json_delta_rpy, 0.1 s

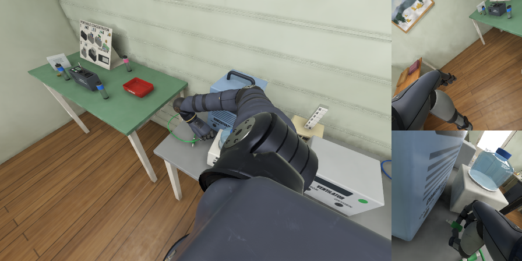R 312 -525 28, -10 -19 -98, -98 18 7, 4, tips 19 33 107, 18 58 108, 6 45 63, -10 43 56, -22 42 51. L 430 218 413, 0 0 -100, -100 0 0, 96, tips 15 12 123, 21 -106 124, 4 -106 125, -13 -107 122, -28 -104 102. Base. Head -58 50. Camera 91 -65 679, 34 -55 -77, -85 -53 0

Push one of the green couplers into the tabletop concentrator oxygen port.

{"right": {"position": {"x": 0.4, "y": -2.3, "z": -0.2}, "rotation": {"roll": -0.4, "pitch": -0.3, "yaw": 0.5}, "grip": 0.00}}
